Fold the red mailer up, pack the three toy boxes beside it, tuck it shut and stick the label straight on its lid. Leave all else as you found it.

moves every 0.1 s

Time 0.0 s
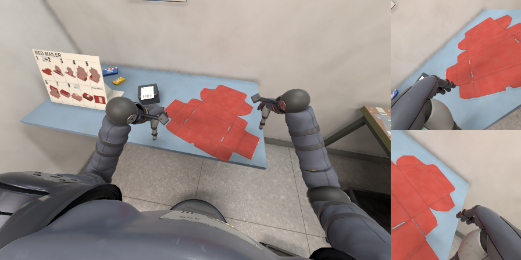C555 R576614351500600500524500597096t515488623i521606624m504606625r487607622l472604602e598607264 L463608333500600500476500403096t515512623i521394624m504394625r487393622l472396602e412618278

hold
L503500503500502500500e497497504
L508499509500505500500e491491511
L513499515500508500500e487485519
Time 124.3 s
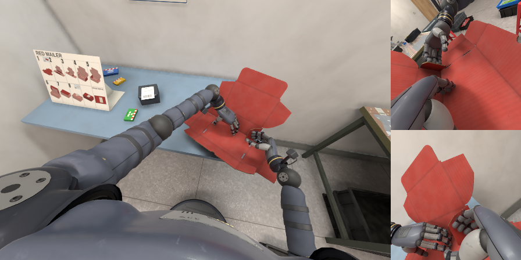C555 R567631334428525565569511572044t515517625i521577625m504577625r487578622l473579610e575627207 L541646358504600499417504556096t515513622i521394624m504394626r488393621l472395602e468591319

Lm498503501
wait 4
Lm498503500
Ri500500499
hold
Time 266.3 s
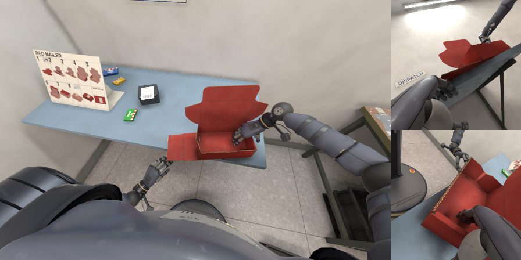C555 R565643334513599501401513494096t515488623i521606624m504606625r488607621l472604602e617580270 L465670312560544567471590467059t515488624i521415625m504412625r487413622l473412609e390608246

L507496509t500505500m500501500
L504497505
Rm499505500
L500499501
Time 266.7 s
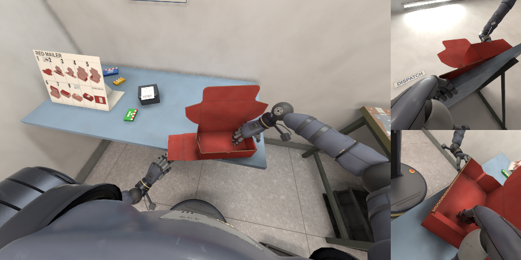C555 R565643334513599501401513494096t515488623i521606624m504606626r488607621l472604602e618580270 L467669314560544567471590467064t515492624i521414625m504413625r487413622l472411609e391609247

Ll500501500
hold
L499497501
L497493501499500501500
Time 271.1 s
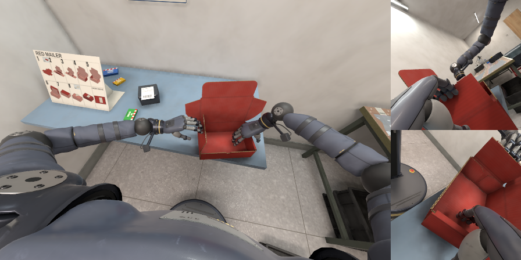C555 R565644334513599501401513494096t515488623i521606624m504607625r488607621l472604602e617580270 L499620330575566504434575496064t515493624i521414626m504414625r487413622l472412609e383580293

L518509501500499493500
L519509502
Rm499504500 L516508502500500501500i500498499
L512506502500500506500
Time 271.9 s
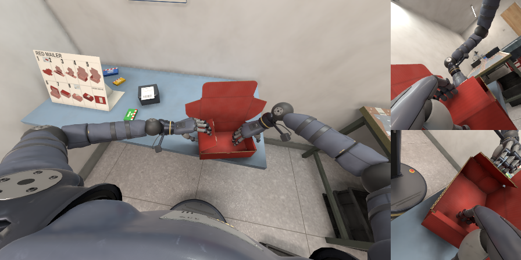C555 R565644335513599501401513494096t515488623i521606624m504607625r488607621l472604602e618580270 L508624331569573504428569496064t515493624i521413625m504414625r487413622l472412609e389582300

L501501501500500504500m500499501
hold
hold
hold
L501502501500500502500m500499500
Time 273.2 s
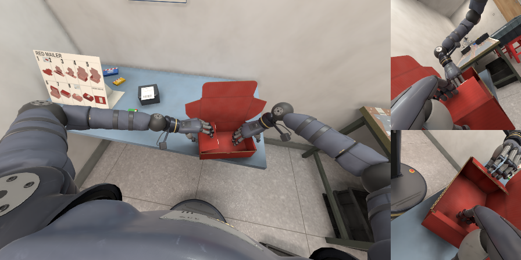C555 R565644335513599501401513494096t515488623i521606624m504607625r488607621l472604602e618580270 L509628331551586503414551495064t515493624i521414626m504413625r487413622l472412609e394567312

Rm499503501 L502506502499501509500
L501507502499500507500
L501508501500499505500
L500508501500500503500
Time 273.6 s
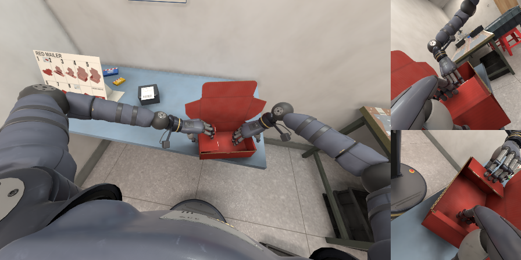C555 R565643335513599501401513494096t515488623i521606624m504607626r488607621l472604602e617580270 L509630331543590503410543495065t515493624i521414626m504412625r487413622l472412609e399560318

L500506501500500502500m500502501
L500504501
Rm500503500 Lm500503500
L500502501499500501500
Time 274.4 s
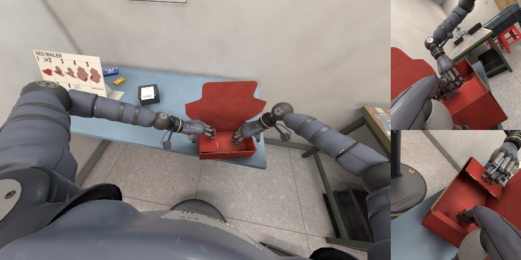C555 R565643335513599501401513494096t515488623i521606624m504606625r488607621l472604602e618580270 L509632331539592502408539494064t515492624i521414626m504413626r487414622l472413609e401557320

L501505501499500511500t500499500i500499500
R501507499 L500505501499500511500t500497500i500501500l500501500
Lt500495500i500502500m500502500
hold
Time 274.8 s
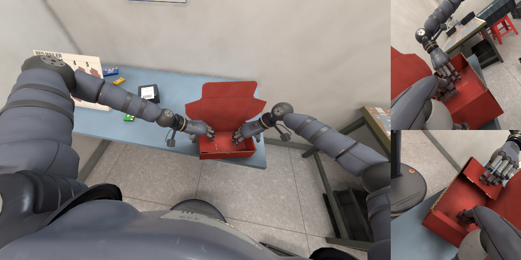C555 R565644335513599501401513494096t515488623i521606624m504607625r488607621l472604602e617580270 L509634331527596502404527494058t515487624i521415626m504413625r487418622l472416609e410546325

Lt500494500i500504500m500504500r500502500l500502500
Lt500495500i500505500m500505500r500503500l500503500
Rm499502500 L500502501r500504500l500503500
L500502501500500501500t500496499i499505499m500505499l500503500
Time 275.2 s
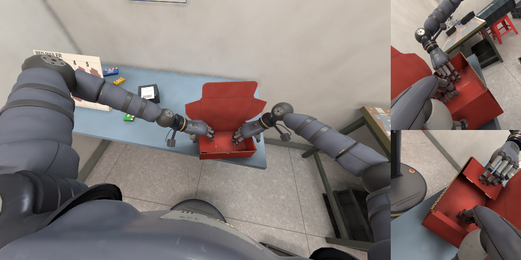C555 R565644334513599501401513494096t515488623i521606624m504607625r488607621l472604602e617580270 L509634331527596502404527494051t516483624i521417626m504415626r487421622l472419609e410546325

L500504501499500503500t500496499i499505499m500505499r500503500
Rm500502501 L500507501499500505500t500495499l500502500
L501508501500500506500i500504500m500504500r500501500l500502500
L500507501500500506500t500496500i500504500m500503500r500501500l500502500
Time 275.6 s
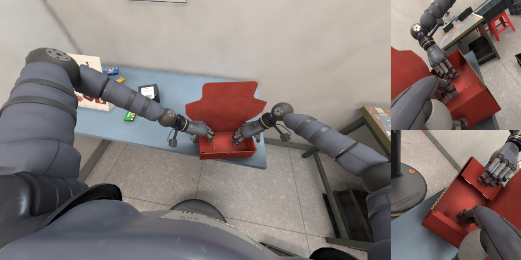C555 R565644334513599501401513494096t515488623i521606624m504606625r488607621l472604602e618580270 L509636331521598502402521494045t515480624i521420625m504419625r487423622l472422609e415542328

L500505501t500496500m500503500r500501500l500502500
Lt500496500i500503500l500502500
Li500503500m500502500l500502500
Lt500497500l500502500
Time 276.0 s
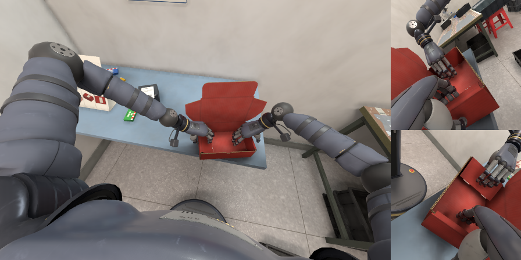C555 R565644335513599501401513494096t515488623i521606624m504606625r488607621l472604602e618580270 L508637331518598501402518494041t515478624i521422625m504421625r488424622l472424609e418540328

Lt500499500i500502500
L501502501500500501500t500497499
L500504501500500503500t500495499i500503500m500502500r500501500
L499506501500500505500l500501500
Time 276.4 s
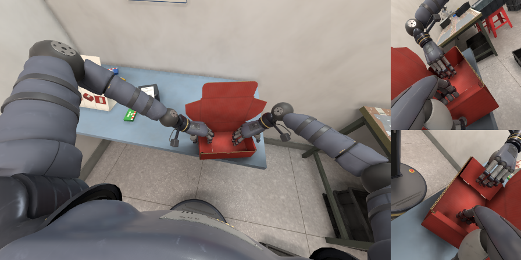C555 R565644335513599501401513494096t515488623i521606624m504606625r488607621l472604602e618580270 L508637331516599501402516494040t515478624i521423625m504422625r488424622l472425609e419539329

L499507501499500506500
L500506501499500506500t500497500i500503500m500502500r500501500l500502500
Rm500503501 L500504501t500497500m500502500
Lt500497500i500503500m500502500
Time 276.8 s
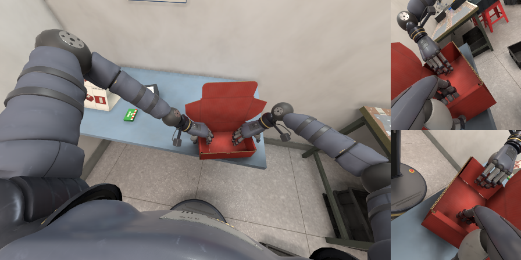C555 R565644335513599501401513494096t515488623i521606624m504607625r488607621l472604602e617580270 L507639331509600501401509494035t515475623i521425625m504424625r488425622l472427609e425535330

Lt500495499i500504500m500502500r500501500l500501500
Lm500502500
Lt500495499m500503500l500502500
Rm500503500 Li500504500r500501500
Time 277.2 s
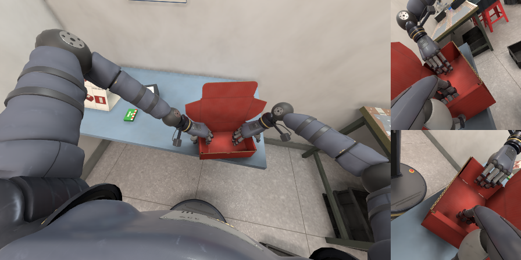C555 R565643335513599501401513494096t515488623i521606624m504606626r488607621l472604602e618580270 L507639331509600501401509493032t515474623i521427625m504426625r488426622l472428609e426535330

hold
Lt500497500
Lt500498500i500502500l501501500
L500502501t500495500r500501500
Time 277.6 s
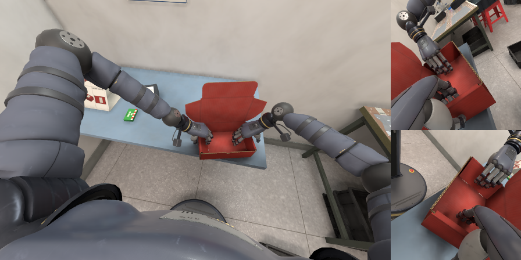C555 R565643335513599501401513495096t515488623i521606624m504606625r488607621l472604602e618580270 L508639331509600501401509494032t515474624i521428626m504427625r488427622l472430609e426535330

L498503501500500501500t501488498i500506499m500503500r500502500
L496503500500500502500t501483495i500509498m500504499
R501507499499500497500 Li500509498m500505499r500502500
Lt501486496i500511498m500507499r500502500l500503500
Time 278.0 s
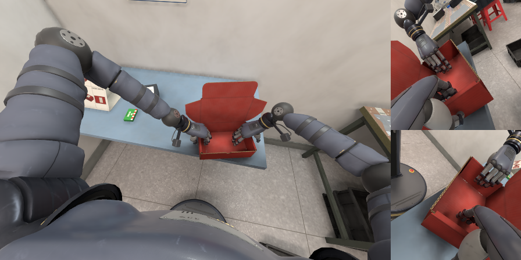C555 R565643334513599501401513495096t515488623i521606624m504606625r488607621l472604602e618580270 L506640331507600501400507494021t515467622i521432625m504431624r488429621l473430609e426534330

L501501501i500509498m500505499r500502500
Lm500504499r500502500
Lt502486496i500508498m500504499r500502500l500502500
Rm499503500 Lt502481493i500511497m500505498r500503499l500502500
L499501501500500499500t502480493r500503499
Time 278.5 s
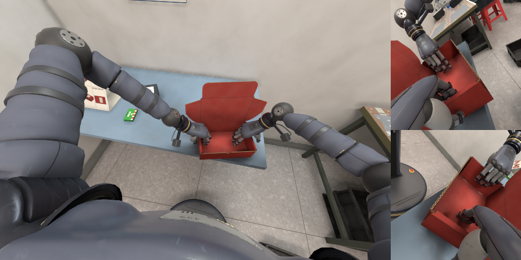C555 R565643334513599501401513495096t515488623i521606624m504607625r488607621l472604602e618580270 L506640331507600501400507494018t515466623i522434625m504433624r488432621l473434609e426534330

L498501501500500498500t502479492i499512497m500506498r500503499
L498501501500500498500t503478492i499512497r500502500l500501500
L498501501500500498500t503478491i499514496m501508498
L498501501t503477491i499516495m501509498r500503500l500501500
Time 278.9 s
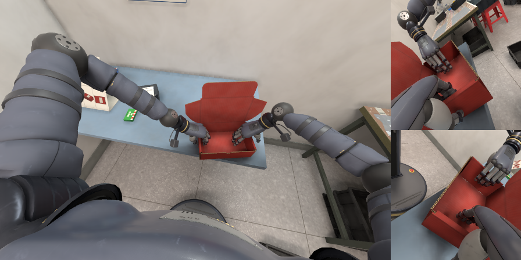C555 R565644334513599501401513495096t515488623i521606624m504607625r488607621l472604602e618580270 L505640331510599501401510494016t515464622i521433625m504433625r488433621l473435609e422536329

Lt503477490i499517494m501510497r500504499l500502500
Rm500502501 Lt503476490i499518495
Lt503475489i499518494m500511496r500504499l500502499
Rm500501501 Lt503474488l500503499
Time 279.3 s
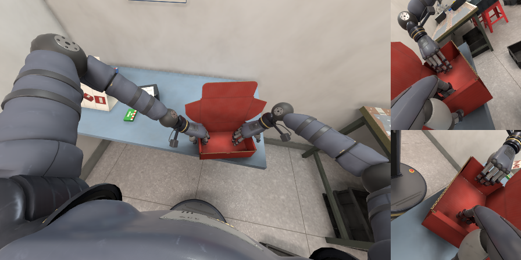C555 R565644334513599501401513495096t515488623i521606624m504607625r488607621l472604602e618580270 L505640331510599501401510494013t515463622i521436625m504435624r487435621l472436609e422537329

Lt503472488i499518494r500504499
Lt504472487m500509497l500501500
hold
Lt504473487i500516495m500508498l500501500
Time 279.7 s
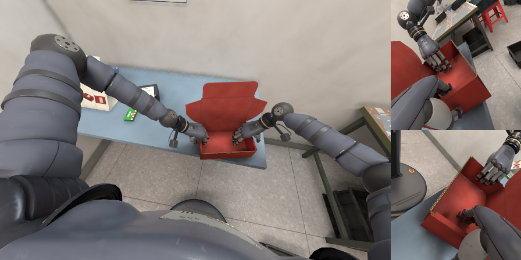C555 R565643334513599501401513495096t515488623i521606624m504605625r488607621l472604602e618580270 L505640331510599501401510494004t516458621i521440624m504439623r487438620l472437609e422537329

Lt503476488i500515494m500508498r500502500
Lt503475488i499516494l500502500
Rm500503500 Lt503474487i498516494m501509497
L502501501
L502502501500500503500
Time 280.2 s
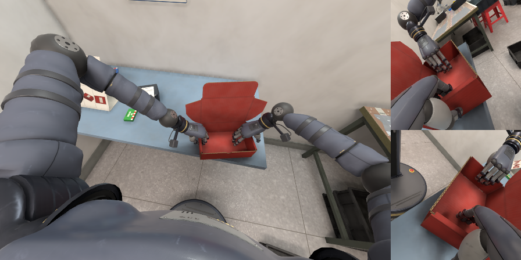C555 R565644334513599501401514495096t515488623i521606624m504606625r488607621l472604602e618580270 L505640331510600501401510494003t515459622i520441625m505440624r487439620l472438609e422537329

L502504501500500505500
Rm500504501 L502505501499500505500e516493503
L502506501499500505500e512497502
L502507501499500506500m500509496r501502500l500502500e512500503
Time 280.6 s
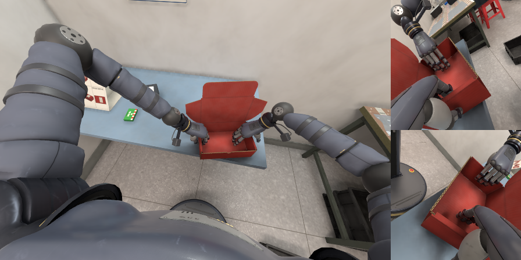C555 R565643335513599502401514495096t515488623i521606624m504606626r488607621l472604602e618579271 L505640331503600501400503494003t515459622i520441625m505441624r487439620l472439609e428532331

L502508501500500506500
Rm500504500 L501510501500500506500e512502503
L501511501499500506500t504471484i500516493m500508497r500502500l501502500e511503502
L500512501499500506500
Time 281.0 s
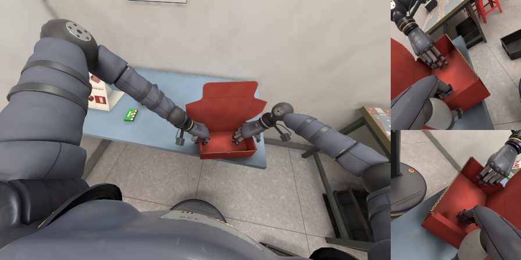C555 R565643335513599502401514495096t515488623i521606624m503606626r488607621l472604602e618579271 L505640331496600500400496494003t515460622i521442624m504441623r488440621l473441609e432530331

L500513501499500506500e512504503
Rm501505499 L500514501499500507500r500503499l500501500e512506503
L499514501499500506500
L498514501499500504500
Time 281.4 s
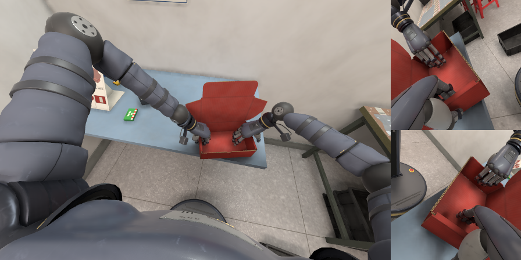C555 R566643335514599502401514495096t515488623i521606624m503606625r488607621l472604602e618579271 L506640331490599500401490494003t515461622i522443623m504442623r488442620l473442609e436528332

hold
hold
Rm502504500
hold
hold
R500507500
hold
Rm502504501
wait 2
R500500500 L498512501499500501500e494514503
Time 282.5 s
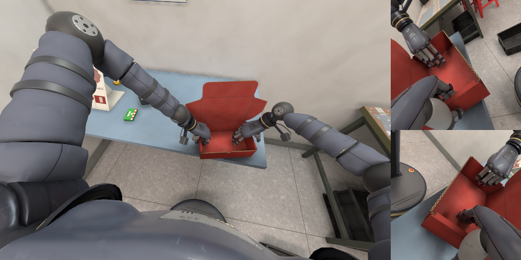C555 R565643335514599502401514495096t515488623i521606624m504606626r488607621l472604602e618579271 L505640331489599500401489494003t515461622i522443623m504442623r488442620l473442609e437528332

R500491500 L498510500499500500500
R500479502m501502499 L498509500
R500471501m499497499 L499507500499500499500e491513501
R501467501 L499505500
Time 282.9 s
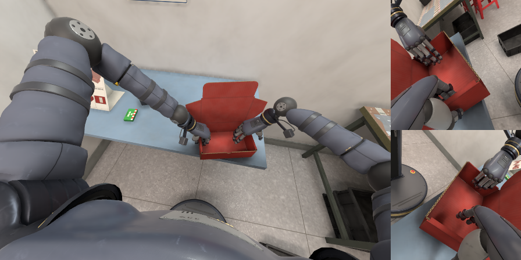C555 R565635334515599501401515495096t515488623i521606624m505609625r488607622l472604602e619576271 L505640331491600500401491494003t515461622i522443623m504442623r488442620l473442609e433531331

R501467501m499497500 L499504500500500499500
R500470501500502501500m499499500 L500503500500500499500e489511500
R500475498500504502500 L500501500
R504479493501509503500 L500501500500500499500
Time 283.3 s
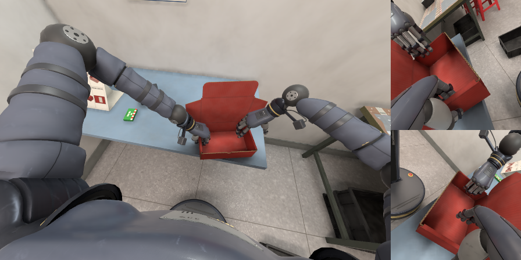C555 R565622333514599501401515497096t515488623i521606624m504607625r488607621l472604602e622571270 L505640330493600500400493494004t516461622i522442624m504442624r488441621l473442609e430533330

R509481489501514505500
R514483482501516506500 L498502501500501500500e506495501
R516485478502516506500 L496502505500503501500e513488501
R515488478502514505500 L494502510500504501500e505494500
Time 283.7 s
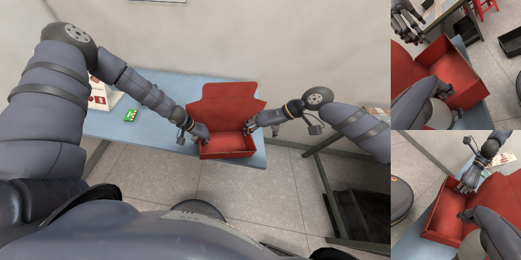C555 R570615327507600501402507519096t515488623i521606624m504607625r488607622l472604602e629568257 L504641331493600500400493496004t516461622i522442624m504442624r488441621l473442609e431531330

R512492480501511504500 L494502511500504500500
R510492483500509504500 L493502511500504500500
R512491480500511504500 L489502514500505500500
R517489473501514505500 L487502518500507500500
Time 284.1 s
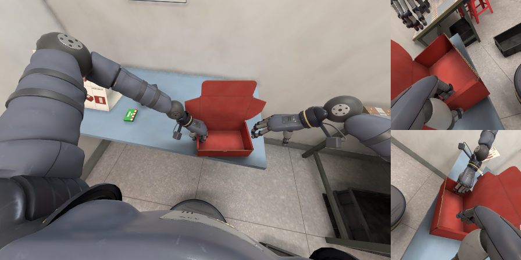C555 R575611318501600502406501535096t515488623i521606624m504607625r488607622l472604602e635564242 L502640336493600501400493503004t516460622i522442624m504442624r488441621l473442609e423538329

R519490469502515506500 L486501520500509501500
R517491470502516506500 L486502520500509501500
R514493473502516506500 L486502521500509500500
R510494475502516504500 L486502521500509500500
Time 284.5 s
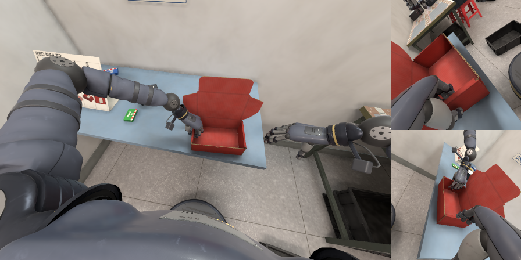C555 R582607306493600506418491556096t515488623i521606624m504607625r488607622l472604602e638555220 L496640344493600501401493516004t516460622i522442624m504442624r488441620l473442609e413549327

R508495476502517502500 L486502521500509500500
R508496476503517502500 L487502522500509500500t503471485i498517493l500501500
R508496476503517503500 L488502522500509500500
R508495477503516502500 L489502521500509500500
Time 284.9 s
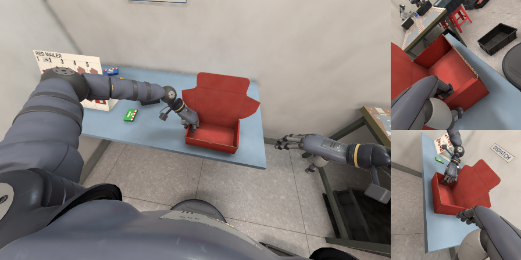C555 R586605295492599512435486574096t515488623i521606624m504607625r488607622l472604602e635543202 L491640353494600502404494529003t516460622i521441624m504441624r488442620l473443609e412554326

R507496477503516502500e484474463 L489502521500509501500e508505503
R506496477503517502500 L489502521500509501500
R507496478503517502500 L489502519500509501500
R505498484502512502500 L491502517500508500500
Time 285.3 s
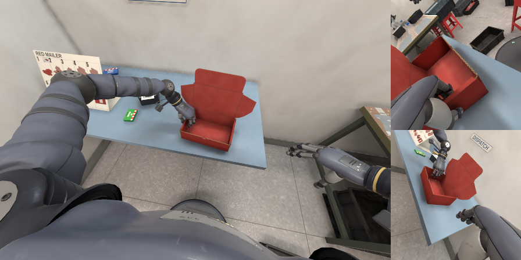C555 R589603286493598519456480587096t515488623i521606624m504607625r488607622l472604602e627531186 L486640361494600502409494541003t516460622i521441624m504441624r488442620l473443609e415557327

L494502513501505500500
R500501500 L497502507
L500502502500501501500
Lt502472486i499519492m501509496
